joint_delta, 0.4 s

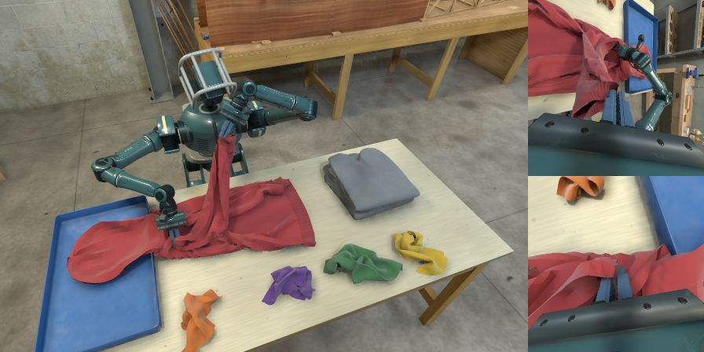R joints 93 59 -94 111 -118 67 57, 545 -262 851, 57 1 -82, 1 -100 0, 7. L joints 123 35 -64 111 -64 79 84, 320 4 1167, 30 -60 -74, -23 -80 55, 3. Torso joints 248. Base. Camera 1340 -149 1938, -68 22 -70, 30 95 0

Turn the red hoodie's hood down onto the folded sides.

R500500500500500501500501 L484502520506514466502497 B500500500
